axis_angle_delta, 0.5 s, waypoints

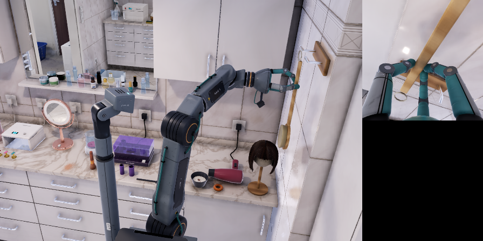R 396 -409 792, 0 -100 0, 100 0 0, 14, tips 0 -25 147, 7 7 143, -7 7 143. Camera -821 -194 1267, 86 15 -49, 18 -98 3

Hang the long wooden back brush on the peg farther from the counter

position: 0.0 -3.3 -1.9; rotation: 0.97 0.22 0.00 1.8; gripper: 0.0; thumb: 0.0 1.4 -0.6; index: -0.3 -0.8 -0.3; middle: 0.3 -1.0 -0.4
